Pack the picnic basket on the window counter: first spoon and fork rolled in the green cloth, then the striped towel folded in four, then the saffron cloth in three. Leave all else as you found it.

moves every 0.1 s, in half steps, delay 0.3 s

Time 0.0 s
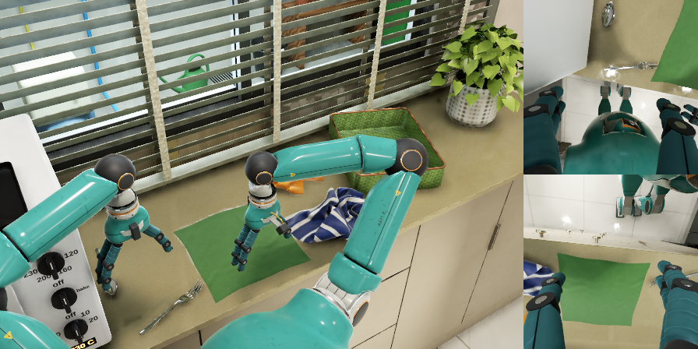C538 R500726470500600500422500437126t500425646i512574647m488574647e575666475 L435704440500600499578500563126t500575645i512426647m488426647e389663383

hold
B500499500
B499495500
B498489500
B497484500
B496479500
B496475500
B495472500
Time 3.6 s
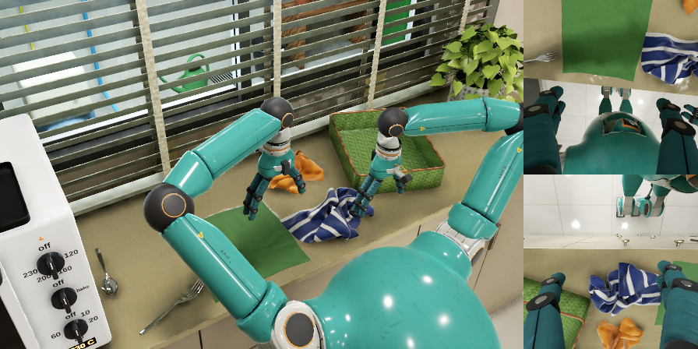C538 R578726513500600500416500446126t500425646i512574647m488574647e653666510 L510704490500600499584501555126t500575645i512426647m488426647e459663438

B501487493
B501494496
hold
hold
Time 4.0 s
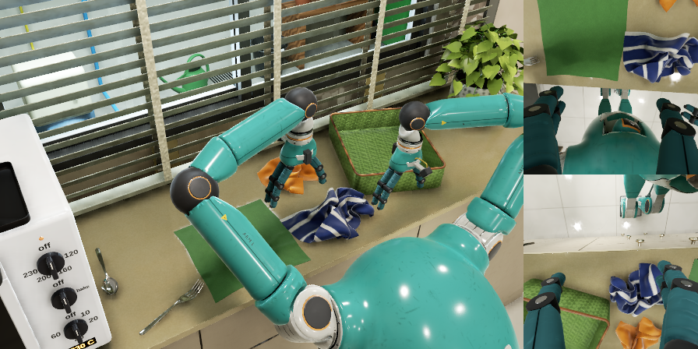C538 R591726519500600500414500449126t500425646i512574647m488574647e665666513 L522704499500600499586501551126t500575645i512426647m488426647e468663449

hold
hold
hold
hold
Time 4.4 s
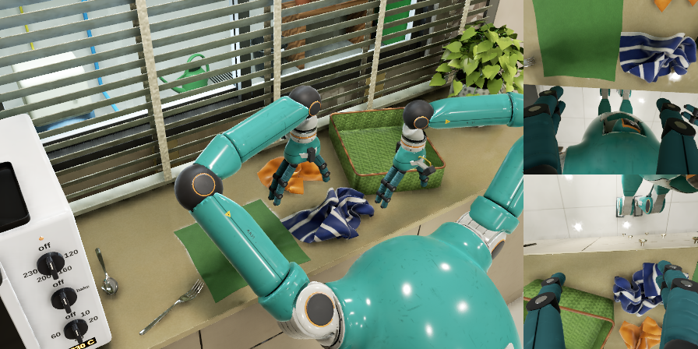C538 R592726520500600500414500450126t500425646i512574647m488574647e667666514 L523704500500600499586501551126t500575645i512426647m488426647e470663450

hold
hold
hold
hold
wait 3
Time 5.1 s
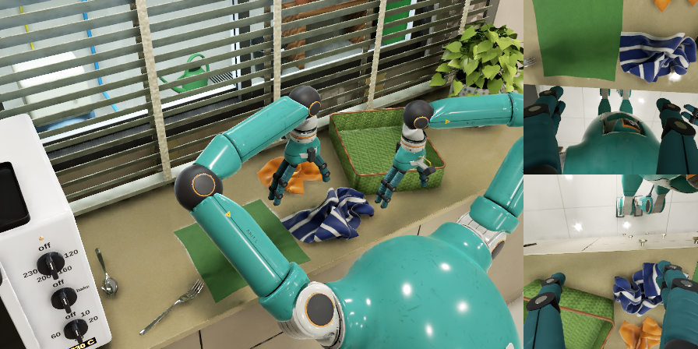C538 R592726520500600500414500450126t500425646i512574647m488574647e667666514 L523704500500600499586501551126t500575645i512426647m488426647e470663450

L499500498t500499500i500501500m500501500
L488506494500506500500t500491500i500509500m500509500
L473514488500512500500t500488500i500512500m500512500
L452526477500520500500t500489500i500511500m500511500
L436534466500528500500t500491500i500511500m500511500
L424540460500532500500t500493500i500511500m500511500
L421542460500534500500t500494500i500511500m500511500
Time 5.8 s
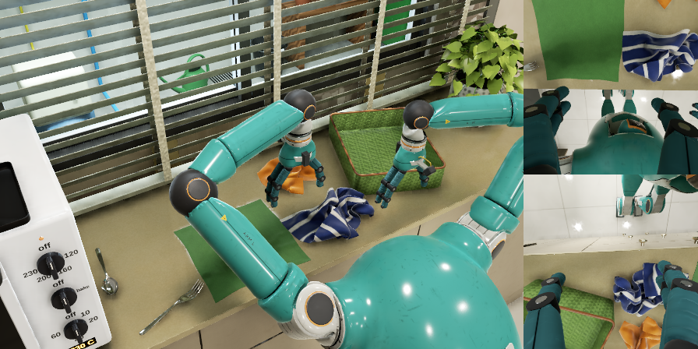C538 R593726520500600500414500450126t500425646i512574647m488574647e667666514 L519706498500600499589501545113t500566646i512436647m488436647e467664449

L421542460500534500500t500494500i500511500m500511500
L420542458500534500500t500494499i500511497m500511497e461542424
L420542458501536502500t500493499i500511493m500511493
L421542460501536502500t500492500i500512488m500512488
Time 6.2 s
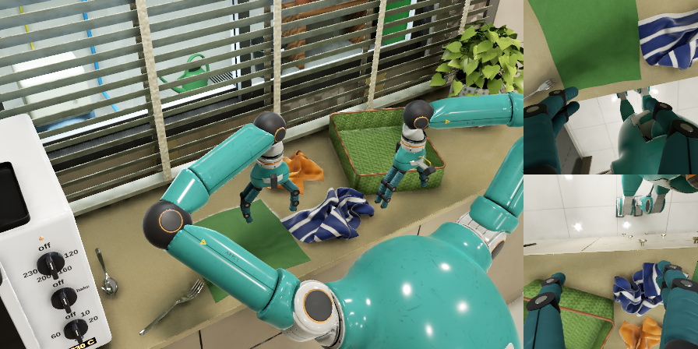C538 R592726520500600500414500450126t500425646i512574647m488574647e667666514 L502715489500600500598500522092t500557646i512448647m488448647e455674437

L421542460498534501500t500491498i500513486m500513486
L420542458498534501500t500491495i500511490m500511490
L420542458501536502500t500491492i500511495m500511495
L421542457501536502500t500490488i500509498m500509498
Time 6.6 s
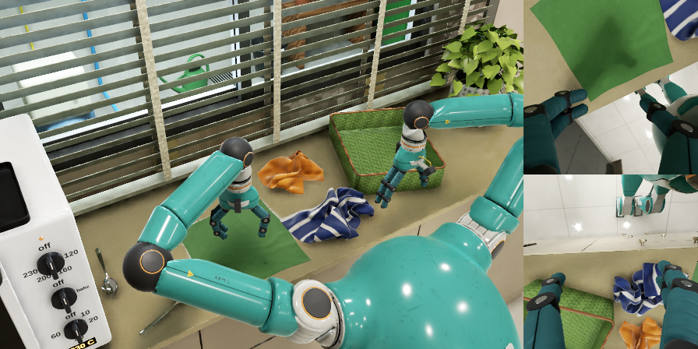C538 R593726520500600500414500450126t500425646i512574647m488574647e667666514 L484724480500600500600500495069t500549645i512463638m488463638e447684420

L423542453498536501500t500489488i500506499m500506499
L426542451498536501500t500490492i500504500m500504500
L427540448498534501500t500492496
L427540445501534502500t500494499i500501500m500501500
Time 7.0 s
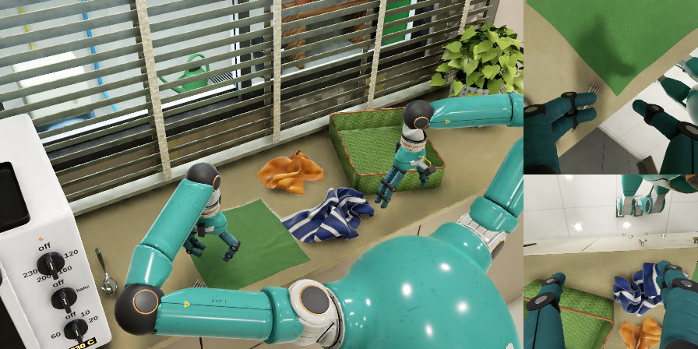C538 R592726520500600500414500450126t500425646i512574647m488574647e667666514 L467734471500600500595500468043t500536636i512475631m488475631e446692402

L433538446501534502500t500495500
L438534449498532501500t500496500
L453526463498524501500e514512466
L469518476501516502500
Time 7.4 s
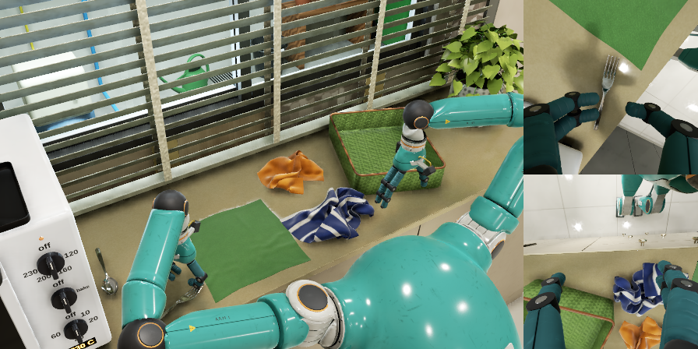C538 R592726520500600500414500450126t500425646i512574647m488574647e667666514 L450743459500600500583500445031t500526629i512478631m488478631e450696386

L484508489501508502500
hold
hold
hold
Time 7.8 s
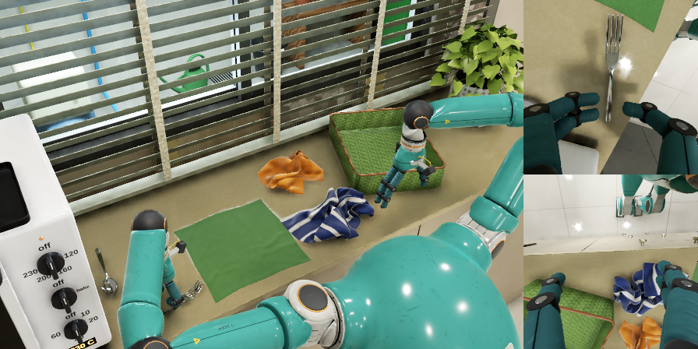C538 R592726520500600500414500450126t500425646i512574647m488574647e667666514 L441748452500600500573500432028t500523629i512478631m488478631e453698378

hold
R502498503500498503500
R505494509501496504500e510508500
R505492514501496504500e513508497
R507490515501494507500e517512499
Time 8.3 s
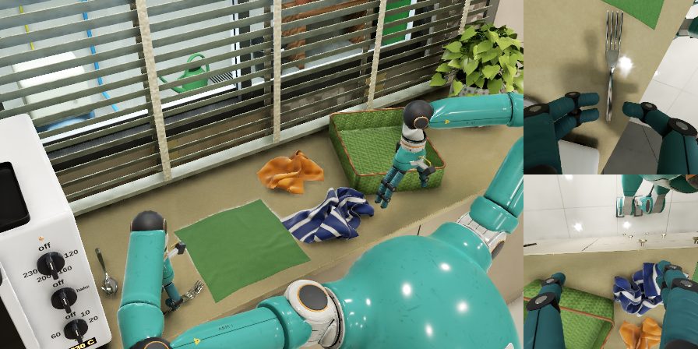C538 R593726520500600500414500450126t500425646i512574647m488574647e667666514 L441748452500600500573500432028t500523629i512478631m488478631e454698378

R509490518499492508500e522520503
R512488521500490510500e526524505
R511490524500486513500e528530506
R512490526500484513500e527534509
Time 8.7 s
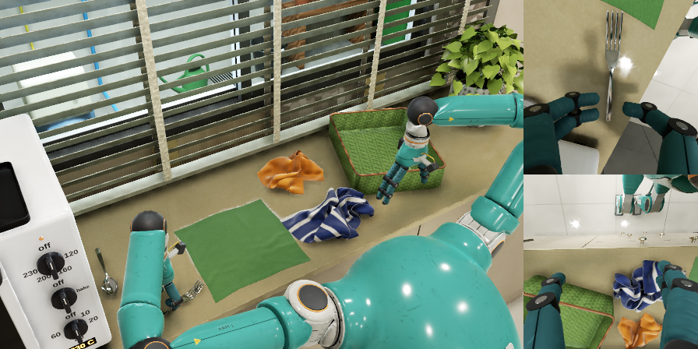C538 R594724523496600500416496447126t500425646i512574647m488574647e670668514 L441748452500600500573500432028t500523629i512478631m488478631e454698378

R511490527500482513500e525538513
R509492528501478514500e525542516
R509494528501476514500e520546520
R505496526501472514500e515548526
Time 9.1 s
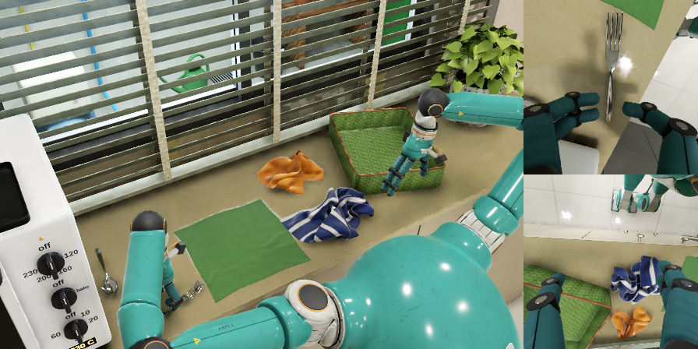C538 R596722528486599499422489438126t500425646i512574647m488574647e676675516 L441748452500600500573500432028t500523629i512478631m488478631e454698378

R500500526501468514500e509548531
R494504525501466514500e501546534
R488506524503462513500e494546538
R482506522504458512500e483544543
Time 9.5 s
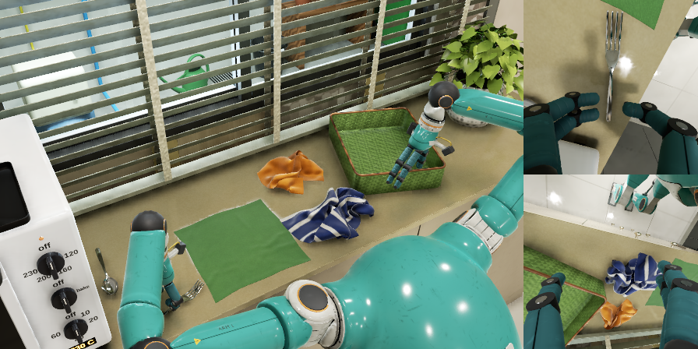C538 R597720534475597495437481425126t500425646i512574647m488574647e681686520 L441748452500600500573500432028t500523629i512478631m488478631e454698378

R476508518505456509500e477538546
R468508514506454508500e467532548
R463508511508454507500e458528550
R459506506509452505500e450520549
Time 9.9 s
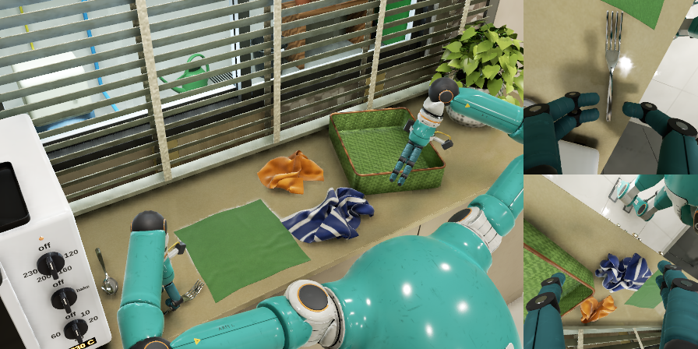C538 R594721539468594488464476410126t500425646i512574647m488574647e679696529 L441748452500600500573500432028t500523629i512478631m488478631e454698378

R456504501510450503500e447506543
R454504500511450501500e442498540
R453502498514452499500e441492535
R455500494515454496500e438484531
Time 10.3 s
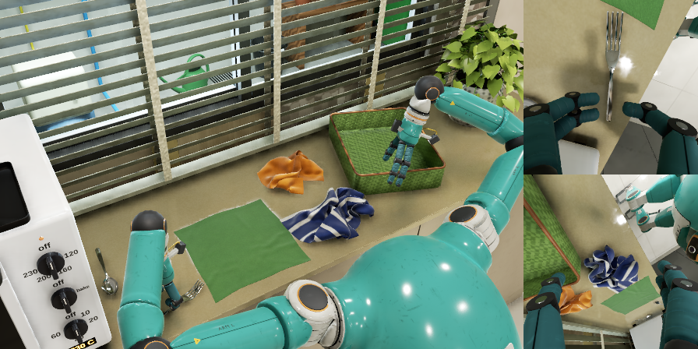C538 R586722541468593482500481402126t500425646i512574647m488574647e670702540 L441748452500600500573500432028t500523629i512478631m488478631e454698378

R457498493515454496500e438480525
R458496492516456495500e442476520
R463496491517460492500e444468513
R468494492515464491500e448466508
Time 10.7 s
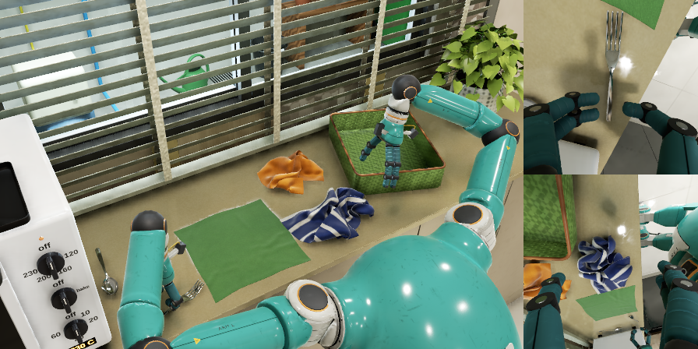C538 R576723541477595481536490407126t500425646i512574647m488574647e657700548 L441748452500600500573500432028t500523629i512478631m488478631e454698378

R471494492514468492500e452468504
R475494494514470492500e460468501
R479494496514474492500e463470498
R484492495512478493500e469474496
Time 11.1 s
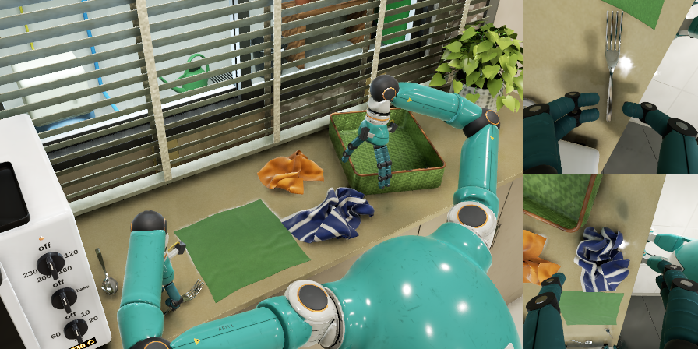C538 R568722539488598487563497423126t500425646i512574647m488574647e644694551 L441748452500600500573500432028t500523629i512478631m488478631e454698378

R486494495509482493500e474476495
R490494497508488494500e482482496
R493496498505492496500e488488497
R496498498503494498500
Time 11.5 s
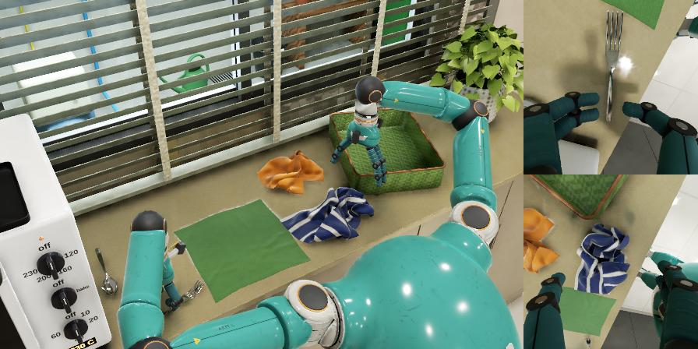C538 R564720538496600495578500437126t500425646i512574647m488574647e636687551 L441748452500600500573500432028t500523629i512478631m488478631e454698378

hold
hold
L500506500
L500516500
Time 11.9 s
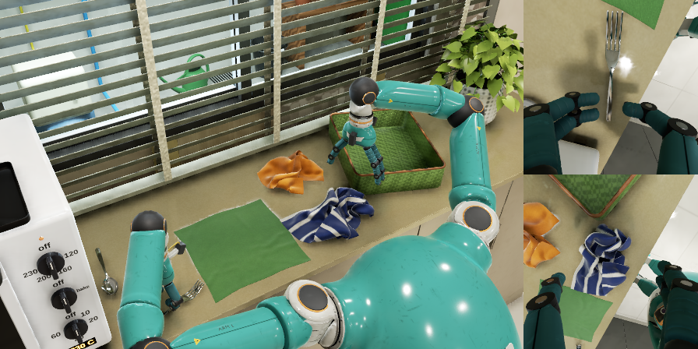C538 R562719538500600500582500443126t500425646i512574647m488574647e633684550 L441748452500600500573500432028t500523629i512478631m488478631e454698378

L500526500
L501534502500502500500
L501540502
L501538502
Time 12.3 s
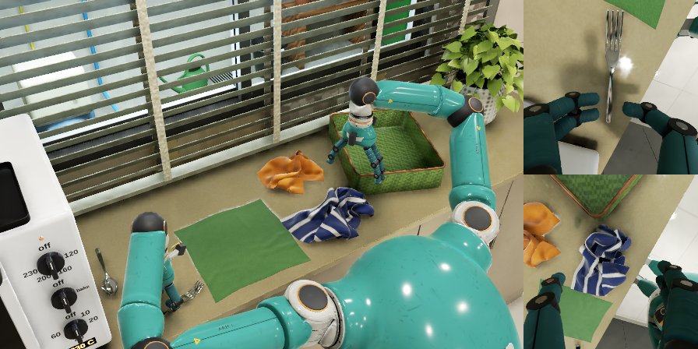C538 R562719538500600500582500443126t500425646i512574647m488574647e632684550 L441750452500600500573500432028t500523629i512478631m488478631e454698378

L501528502
L500520500
L500510500
hold
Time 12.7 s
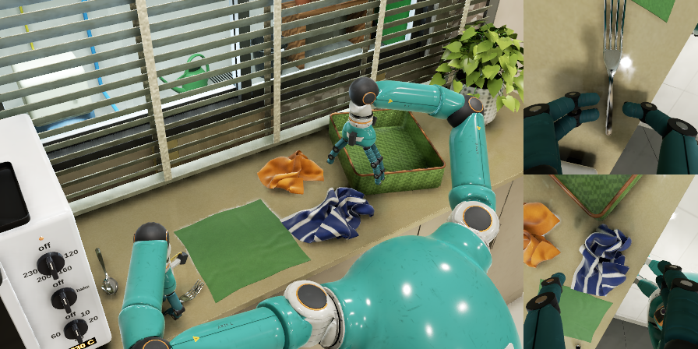C538 R562719538500600500582500443126t500425646i512574647m488574647e633684550 L441758452500600500573500431028t500523629i512478631m488478631e454698378

hold
L500502500
L500506500
L500508500
L500510500
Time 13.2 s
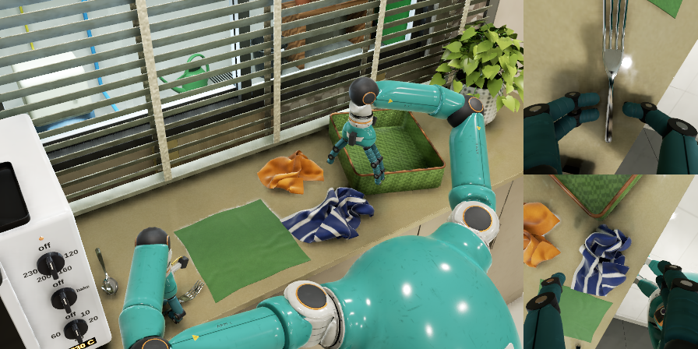C538 R562719538500600500582500443126t500425646i512574647m488574647e633684550 L441761452500600500573500431028t500523629i512478631m488478631e454698378

L500510500
L500510500
L500510500
L500500500
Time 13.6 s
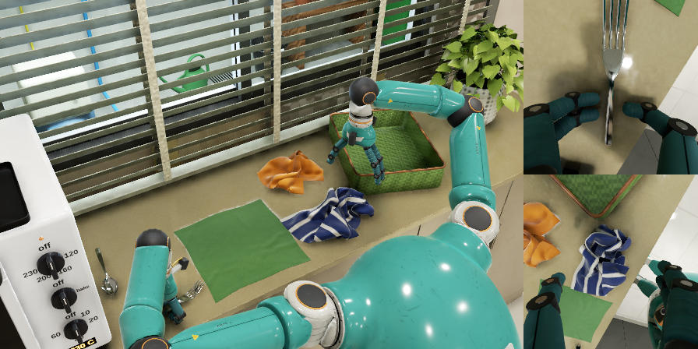C538 R562719538500600500582500443126t500425646i512574647m488574647e633684550 L441762452500600500573500431028t500523629i512478631m488478631e454698378

hold
hold
hold
hold
hold
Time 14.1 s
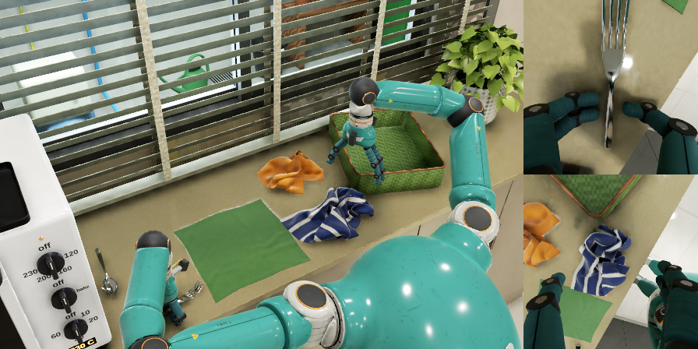C538 R562719538500600500582500443126t500425646i512574647m488574647e633684550 L441763452500600500573500431028t500523629i512478630m488478630e454698378

Li500501500m500501500
Lt500496500i500505500m500505500
L499502498
Lt500496500i500505500m500505500
Lt500497500i500505500m500505500
Lt500497500i500505500m500505500
Li500505500m500505500
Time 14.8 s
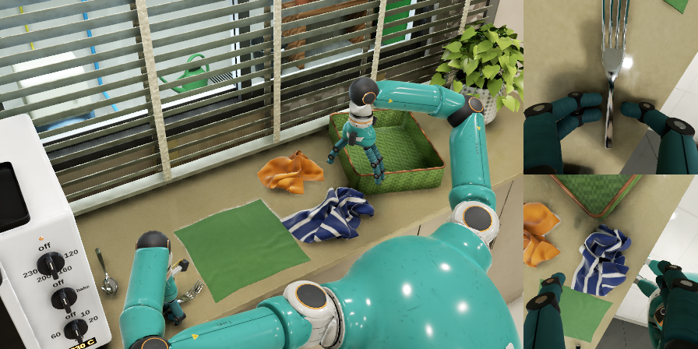C538 R562719538500600500582500443126t500425646i512574647m488574647e633684550 L441763452500600500573500431021t500520629i512482630m488482630e454698378

Lt500497500i500505500m500505500
Lt500496500i500505500m500505500
Li500505500m500505500
Lt500496500i500505500m500505500
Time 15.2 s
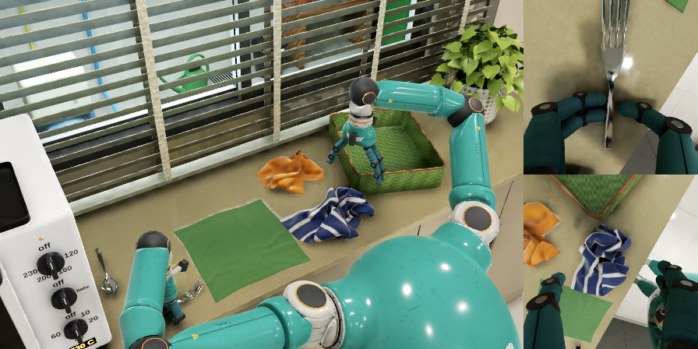C538 R562719538500600500582500443126t500425646i512574647m488574647e633684550 L441763452500600500573500431013t500517629i512487630m488487630e454698378

L500502500t500499500i500505500m500505500
Li500501500m500500499
Lt500496498i500503498m500502498
Lt500492495i500505496m500504496
Lt500491495i500506496m500506497
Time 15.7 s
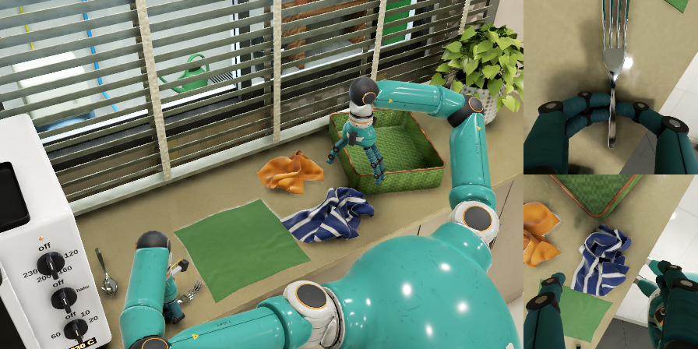C538 R562719538500600500582500443126t500425646i512574647m488574647e633684550 L441763452500600500573500431005t500514629i512492631m488492631e454698378

Lt500491495i500507496m500507497
hold
Lm500507497
Lt500492496
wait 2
L500498500
L500492500
L500476500
L500460500
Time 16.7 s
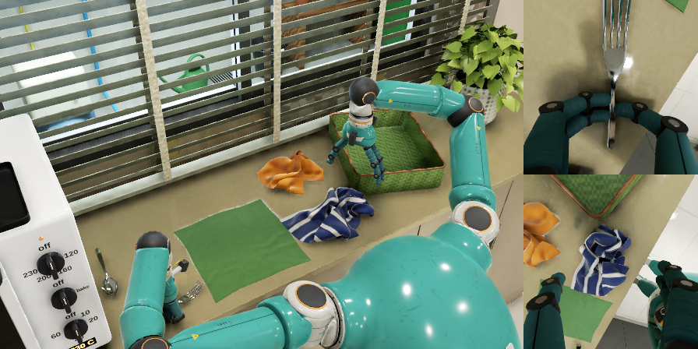C538 R562719538500600500582500443126t500425646i512574647m488574647e633684550 L441763452500600500573500431003t500513628i512493630m488493630e454698378

L500446500
L500436500
L500444500
L500462500
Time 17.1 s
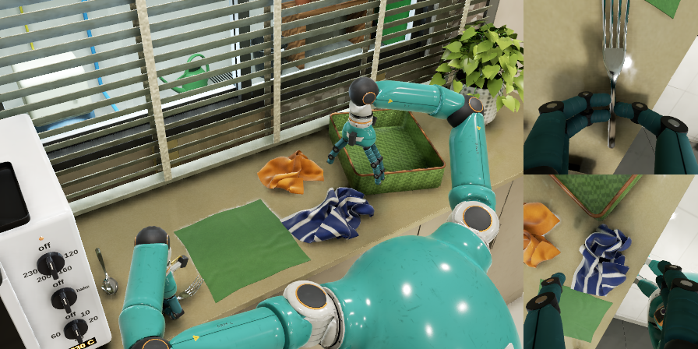C538 R562719538500600500582500443126t500425646i512574647m488574647e633684550 L441758452500600500573500431003t500512628i512492630m488493630e454698377

L500480500
hold
hold
L509500508500496500500
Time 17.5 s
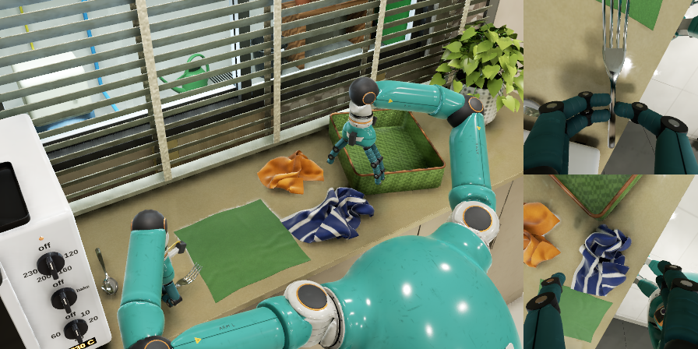C538 R562719538500600500582500443126t500425646i512574647m488574647e633684550 L441747452500600500573500431003t500512628i512492630m488493630e454698378

L519500521500488500500
L533500536500480500500
L544502547500472500500
L549502553500466500500
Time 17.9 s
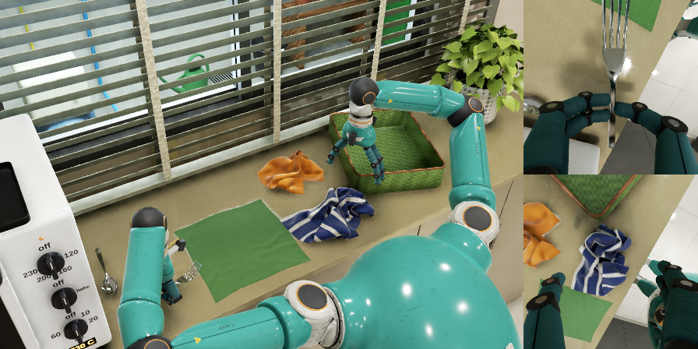C538 R562719537500600500582500443126t500425646i512574647m488574647e633684550 L442746452500600500574500432003t500512628i512492630m488493630e453697379

L551500556502464499500
L554502557500464497500
L554502557500464497500
L554502557500464500500
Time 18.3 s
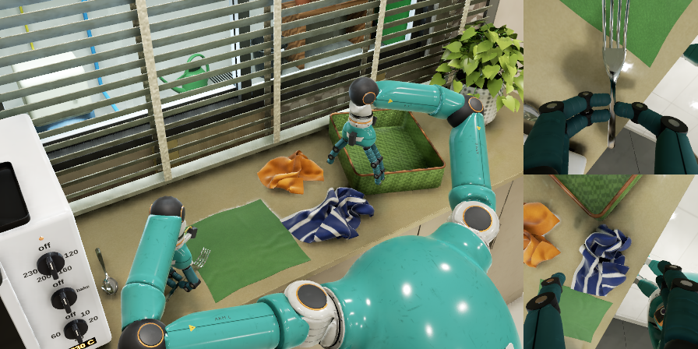C538 R562719538500600500582500443126t500425646i512574647m488574647e633684550 L451746462499600500586500449003t500512628i512492630m488493630e449696387

L554500557500462500500e488488573
L552500558502462499500e494484570
L552500558502464499500
L553502555500464500500
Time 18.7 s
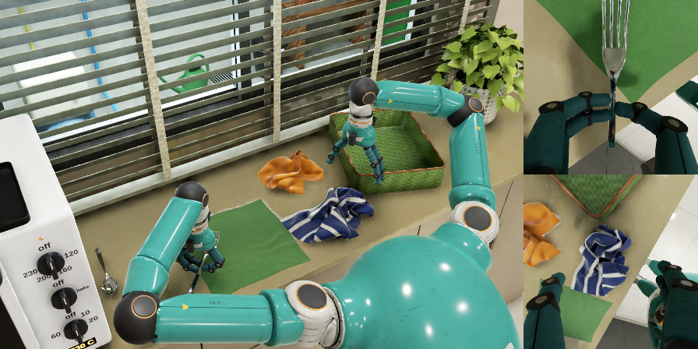C538 R562719538500600500582500443126t500425646i512574647m488574647e632684550 L463747474500600499596500474003t500512628i512492630m488493630e445695402

L554500557502464499500
L554500557502464499500
L554500557500462500500
L554502557500462500500
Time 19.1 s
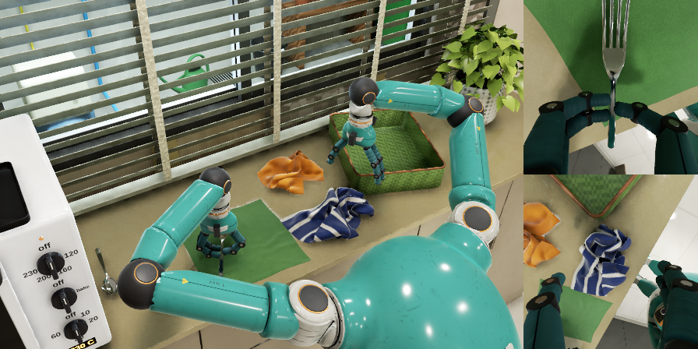C538 R562719538500600500582500443126t500425646i512574647m488574647e632684550 L475747487500600499600500502003t500512628i512492630m488493630e444692419

L551502556502464499500
L548510552502468499500e522492564
L541524544502472499500e522492554
L528544529500480500500e512506539
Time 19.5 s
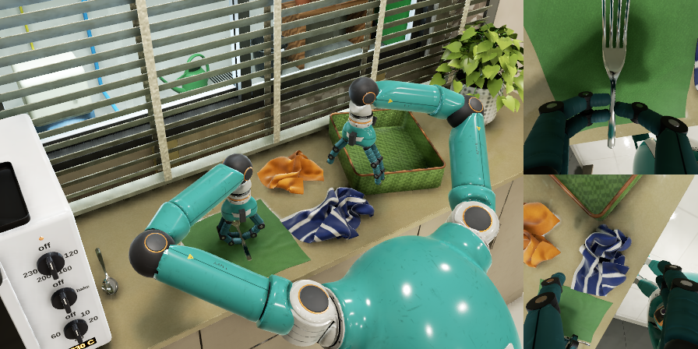C538 R562719538500600500582500443126t500425646i512574647m488574647e632684550 L487747500500600499596500530003t500512628i512492630m488493630e447691437

L514558515500490500500e501524524
L505554506e498522514
L501540502t500494497i500506497m500506497e496516505
L500524500t500498499i500502499m500502499
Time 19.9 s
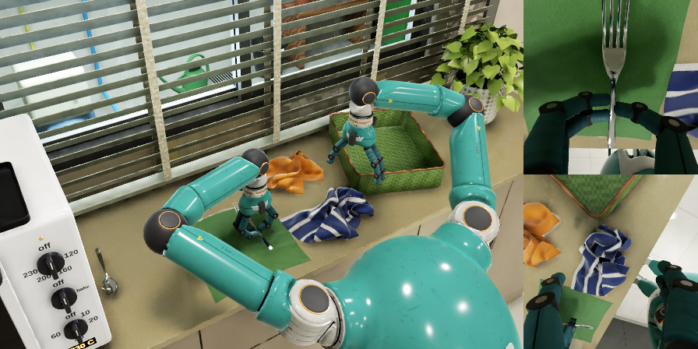C538 R562719538500600500582500443126t500425646i512574647m488574647e633684550 L496753509500600499587500549003t500512628i512492630m488493630e451690449

L500512500t500501500i500499500m500499500
Lt500502500i500498500m500498500
Lt500503500i500497500m500497500
Lt500504500i500496500m500496500
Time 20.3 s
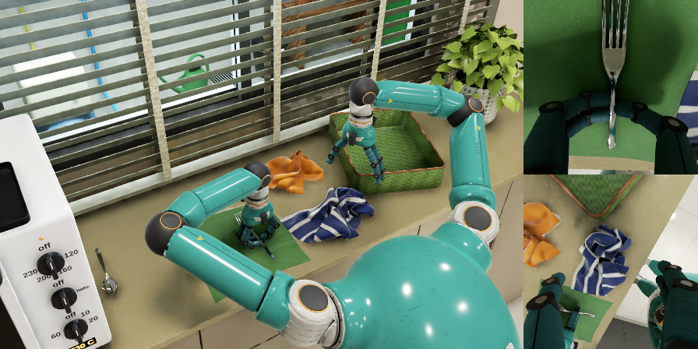C538 R562719538500600500582500443126t500425646i512574647m488574647e633684550 L496762510500600499587500550003t500513629i512492630m488493630e450694451

Lt500508500i500490500m500489500
Lt500505500
hold
hold
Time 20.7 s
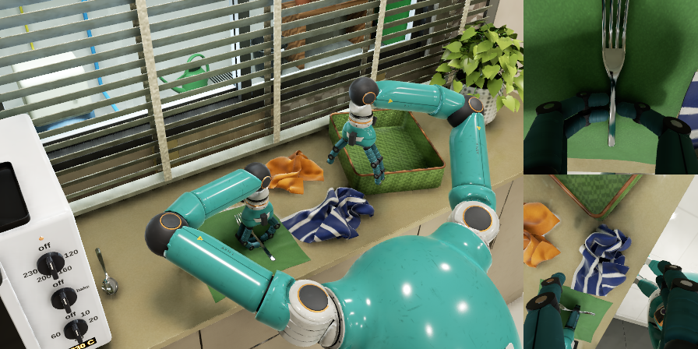C538 R562719538500600500582500443126t500425646i512574647m488574647e633684550 L496762510500600500587500550009t500516629i512489631m488490630e450695451

hold
hold
hold
L500484500
